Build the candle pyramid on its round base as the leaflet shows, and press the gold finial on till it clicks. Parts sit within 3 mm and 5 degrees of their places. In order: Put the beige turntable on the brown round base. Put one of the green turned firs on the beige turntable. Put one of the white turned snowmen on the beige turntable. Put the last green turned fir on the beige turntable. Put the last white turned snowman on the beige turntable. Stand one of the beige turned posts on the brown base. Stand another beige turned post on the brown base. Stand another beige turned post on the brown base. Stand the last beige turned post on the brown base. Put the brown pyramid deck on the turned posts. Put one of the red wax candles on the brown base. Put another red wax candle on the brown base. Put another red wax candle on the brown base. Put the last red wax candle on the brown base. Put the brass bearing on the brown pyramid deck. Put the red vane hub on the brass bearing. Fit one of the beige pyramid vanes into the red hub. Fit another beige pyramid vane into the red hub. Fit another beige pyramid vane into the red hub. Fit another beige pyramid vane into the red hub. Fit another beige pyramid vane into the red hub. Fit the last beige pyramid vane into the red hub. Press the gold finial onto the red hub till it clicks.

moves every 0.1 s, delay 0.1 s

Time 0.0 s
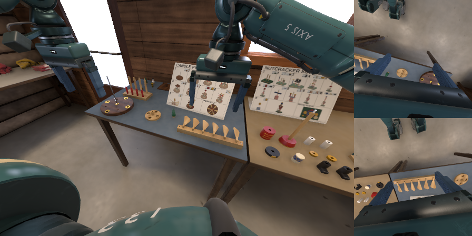C539 R524549322500600501404500528110e585522287 L429545334500600500404500528110e384502275 E516539

hold
R500497500 L500497500
R500491500e500491500 L500490500e500491500
R500482500e500482500 L500482500e500482500
R500476500e500476500 L500476500e500476500
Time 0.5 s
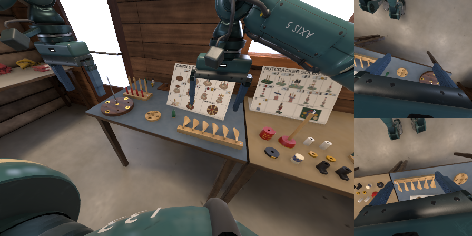C539 R524548322500600501404500528110e585522287 L429544334501600500404500528110e384501275 E516539

R500474500e499475500 L500474500e501476500
R500475500e499476500 L500475500e501477500
R500479500e500479500 L500480500e500479500
R500485500e502482500 L500485500e498481500
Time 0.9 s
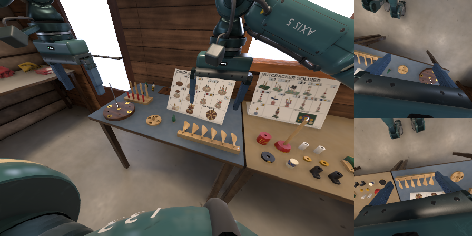C539 R524547322500600501404500528110e584521287 L429543334501600500404500528110e384501275 E516539

R500494500
hold
hold
hold
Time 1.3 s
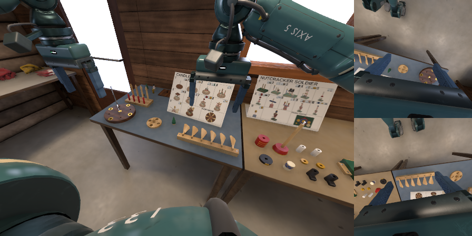C539 R524549322500600501404500528110e585522287 L429545334501600500404500528110e384502275 E516539

hold
hold
B503502503
B508505507
B513509512
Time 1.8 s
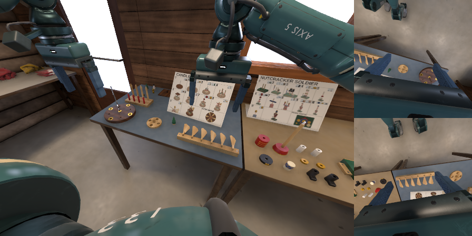C539 R524549323500600501404500528110e584522288 L429544334500600501404500528110e383502276 E516539

B518514516
B523517521
B528521526
B532523530
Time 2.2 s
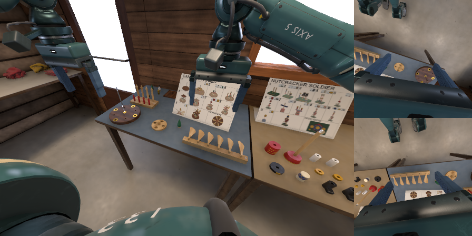C539 R524549322500600501404500528110e583522290 L429545334500600501404500528110e382502276 E516539

B536527533
B540529536
B543533540
B546535543
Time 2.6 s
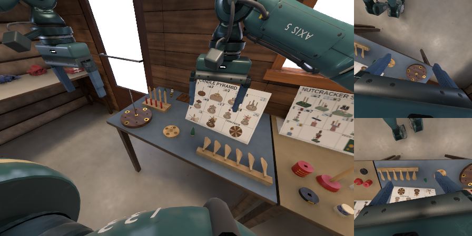C539 R524549322500600501404500528110e583522291 L429545334501600500404500528110e382502276 E516539

B549537545
B551539547
B553540549
B553541550
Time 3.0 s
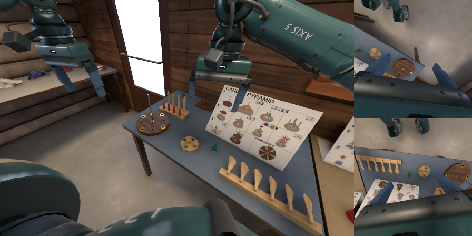C539 R524549322500600501404500528110e582522292 L429545334501600500404500528110e381502276 E516539

B555542551
B555543552
B556543552
B554542551
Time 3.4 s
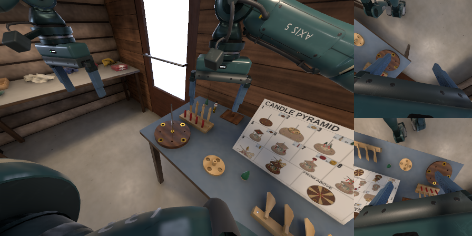C539 R524549322500600501404500528110e582522292 L429545334501600500404500528110e381502276 E516539

B553541549
B551539548
B549537546
B548536545
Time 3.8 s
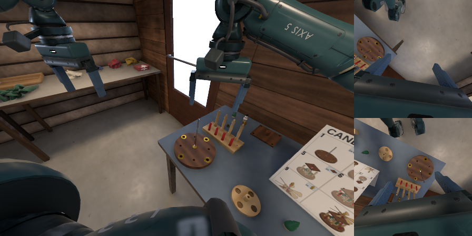C539 R524549322500600501404500528110e582522292 L429545334501600500404501528110e382502276 E516539

B545534542
B542532539
B538529535
B535526532
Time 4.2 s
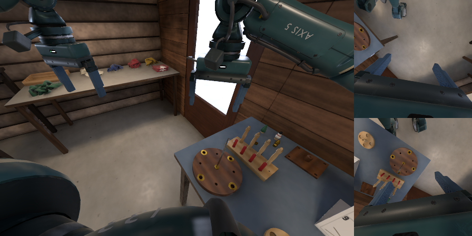C539 R524549322500600501404500528110e583522290 L429545334501600500404501528110e382502276 E516539

B530522528
B525518523
B521515519
B516511514
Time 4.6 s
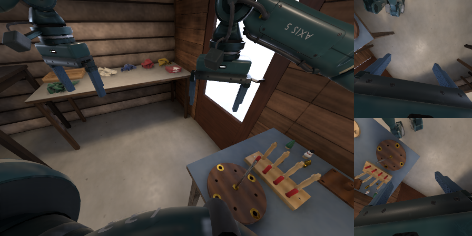C539 R524549322500600501404500528110e584522289 L429545334501600500404501528110e383502276 E516539

B511507510
B505504505
hold
hold
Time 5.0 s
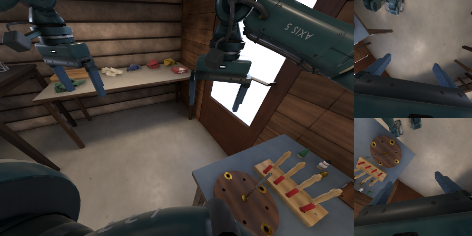C539 R524549322500600501404500528110e585522287 L429545334501600500404500528110e384502275 E516539

hold
hold
hold
hold
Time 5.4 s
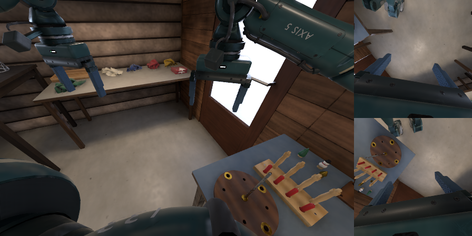C539 R524549322500600501404500528110e585522287 L429545334501600500404500528110e384502275 E516539

E497500
E481501
E453503
E418506
E387508
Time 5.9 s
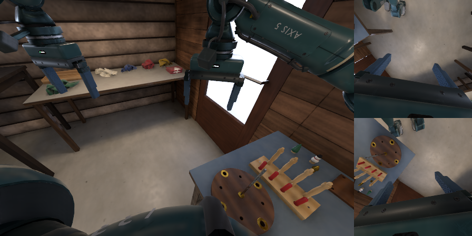C539 R514549325500600501402500518110e578522296 L418544326500600500402500517110e379501263 E510540

E366510
E358510
E363510
E382508
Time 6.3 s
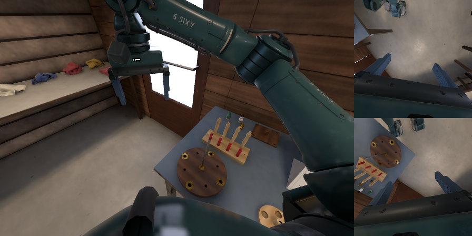C542 R462548319500600501407500464110e531521328 L379544270500600501407500463110e380501195 E479542

E413506
hold
hold
hold
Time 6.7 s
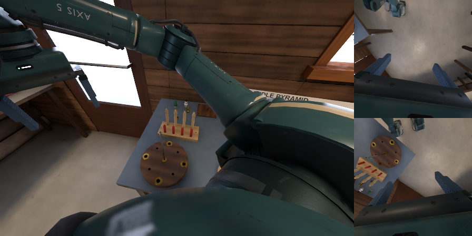C543 R433547300499600500426500433110e495521334 L373543225500600501426500433110e400500156 E458543

hold
hold
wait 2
R509506502499500499460e509499506 L497507496500499500460
R520513504499501499460e521497513 L494514491500498500460
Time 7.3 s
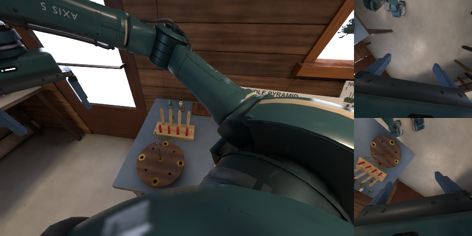C543 R432547299500600500427500432110e494520334 L373543223500600501427500431110e401501154 E457543

R534521507497502498460e535494519 L490523484500496500460
R544527508495503496460e544494521 L487530479500494500460
R550530509493504494460e548505523 L485536476500491500460
R552532509492505493461e545517521 L484537475499490500500e498535482
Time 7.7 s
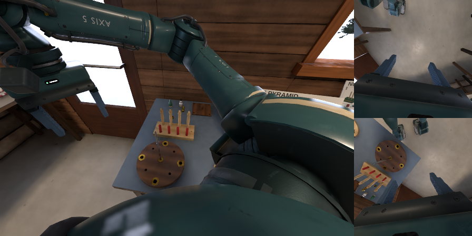C543 R447557302504600495425500434076e511519343 L368554216500600501432501426076e398514147 E457543

R553533509491506492500e546524519 L485534477499491500500e503523486
R552532509490506492500 L488528481499494500500e506513488
R552531508489506492500 L492520486500496500500
R552531508489507491500 L494515489
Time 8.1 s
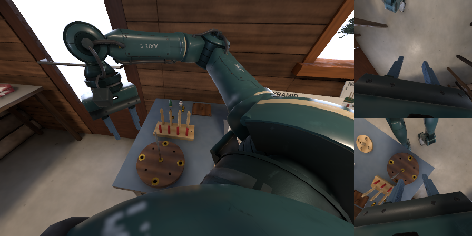C543 R469571306513597481419499441042e532530350 L363568207501600500441501419050e400521142 E457543

R551530508488507491500
R550530508487507492500 L499502498
R550530507487507492500
R549530507488507492500
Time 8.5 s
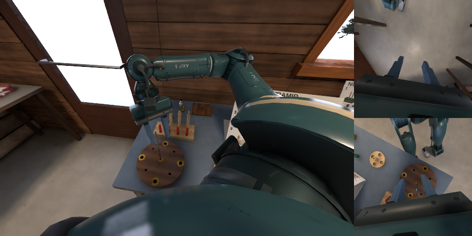C543 R491584309521590462413499450042e555540348 L361570205501600501442501419050e401521141 E457543

R549529507488507492500
R550529508487507493500
R550529508487506494500
R550530508488506494500
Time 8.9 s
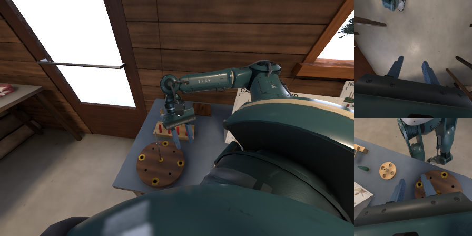C543 R512596313525579443409499460042e575545341 L361570205500600500442501419050e401521141 E457543

R549530508489506495500
R550530508489506496500
R551531507490505496500
R549532505492504496500
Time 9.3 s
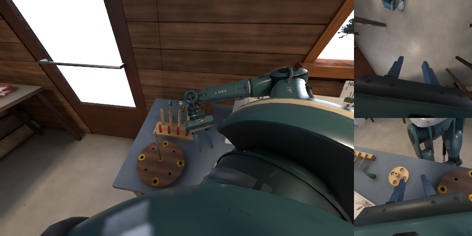C543 R533609316523566428405499468042e587545332 L361570205500600500442501419050e401521141 E457543

R544532498494503497500
R536530491495502498500
R523523486
R511515486
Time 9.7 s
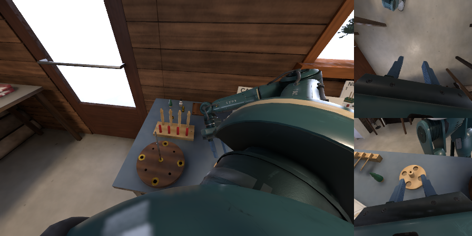C543 R550623314522558421404500472042e590545329 L361570205500600500442501419050e401521141 E457543

R504507491500500500500
hold
R499500500
hold
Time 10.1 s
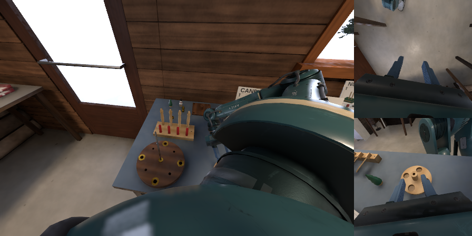C543 R551625311522558421404500473042e591545329 L361570205500600500442501419050e401521141 E457543

hold
R499503497
R499507492
R501511487
R503512485
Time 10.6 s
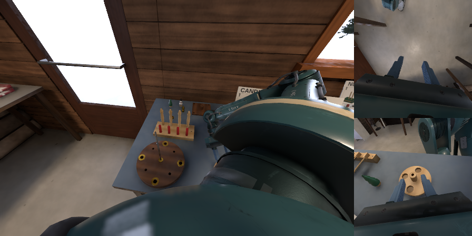C543 R551628308522558421404500473042e590546330 L361570205500600500442501419050e401521141 E457543

R504511485
R503509488
R502505493
hold
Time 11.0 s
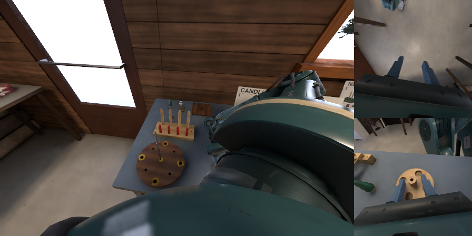C543 R552632303522558421404500472042e590546330 L361570205500600500442501419050e401521141 E457543

hold
R500500500500500500475
hold
hold
hold
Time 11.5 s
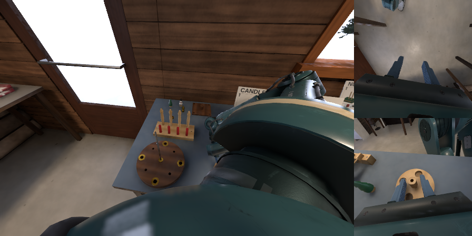C543 R552632303522558421404500473028e590546330 L361570205500600500442501419050e401521141 E457543

hold
hold
hold
R500500500500500500496
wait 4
R500493500500500500492
R499483500
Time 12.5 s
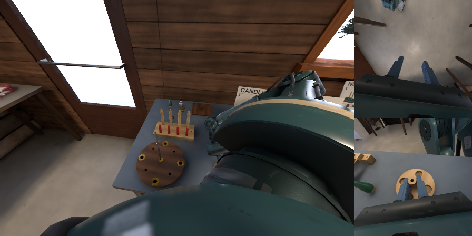C543 R552632303522558421404500472020e590546329 L361570205500600500442501419050e401521141 E457543

R495470501
R490459502
R480453503
R471450505500499500500
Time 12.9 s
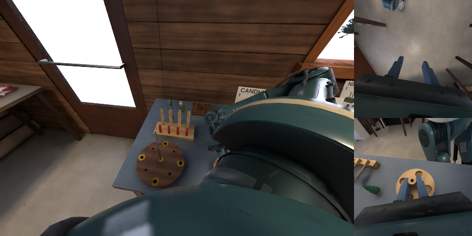C543 R549618304522558422404500472020e595541325 L361570205500600500442501419050e401521141 E457543

R462454506
R455458507499498499500
R451462508499498499500
R449463508499498500500e465506529
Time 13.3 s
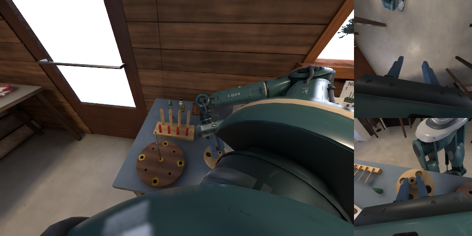C543 R533598306525558423405500470020e587544332 L361570205500600500442500419050e401521141 E457543

R450464508e461501528
R449463508500498500500
R449464508500498500500
R449464508
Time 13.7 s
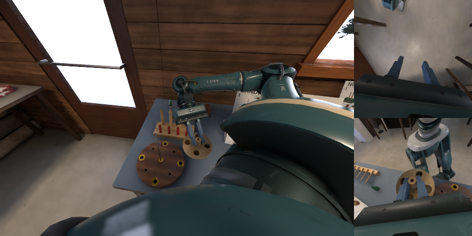C543 R512583310527558423406501467020e569545344 L361571205500600500442500419050e401521141 E457543

R450465508499499500500
R451467508e450490514
R454473507500499501500e452489510
R460482506500499501500e458493506
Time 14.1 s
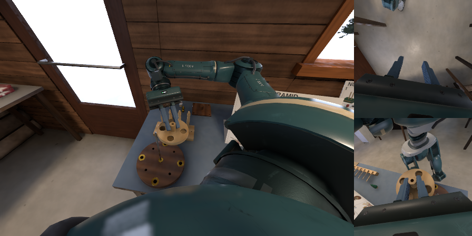C543 R491569313529558423406501465020e548541350 L361571205500600500442500419050e401521141 E457543

R471497505e470499503
R483510503500500500500 L500500500
R493516501
R498515500
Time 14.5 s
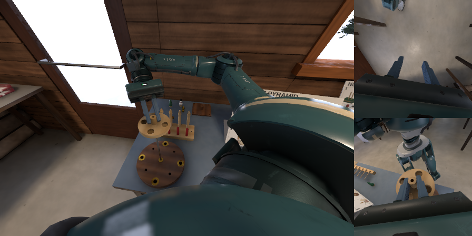C543 R480568315529558424407500464020e539542350 L361571205500600500442500419050e401521141 E457543

R500509500
hold
hold
R501502500
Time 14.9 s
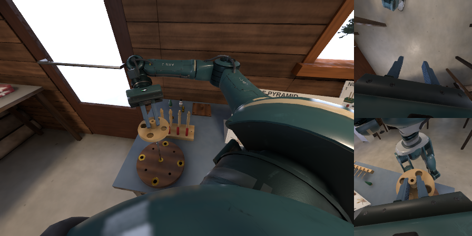C543 R480571315529558424406500465020e539543350 L361571205500600500442501419050e401521141 E457543

R502504500
R502506499500499500500
R502506499
R501505499
